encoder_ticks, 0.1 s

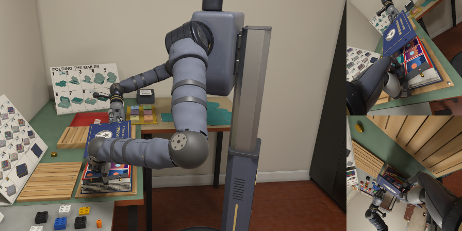R joints 50 26 -75 67 118 -68 84, 467 11 144, -43 90 5, -2 4 -100, 0, tips 17 42 125, 25 57 127, 6 56 127, -10 43 56, -22 42 51. L joints -28 47 -1 110 78 -45 -56, 338 285 54, 7 -11 -99, -59 79 -13, 18, tips 17 -23 106, 17 -69 108, 6 -43 74, -10 -40 66, -21 -39 59. Torso joints 810. Base. Camera -174 1056 631, 30 -89 -35, -94 -33 2
2618,2349,1196,2814,3388,1272,3005,0,17,42,125,25,57,127,6,56,127,-10,43,56,-22,42,51,1734,2588,2034,3304,2941,1537,1407,18,17,-23,106,17,-69,108,6,-43,74,-10,-40,66,-21,-39,59,810,0,0,2048

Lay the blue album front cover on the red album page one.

2617,2349,1197,2814,3390,1271,3003,0,17,60,118,23,51,125,6,48,124,-10,44,55,-21,41,52,1742,2578,2022,3287,2940,1544,1391,16,17,-24,106,17,-68,107,7,-43,74,-10,-40,66,-21,-39,59,810,0,0,2048
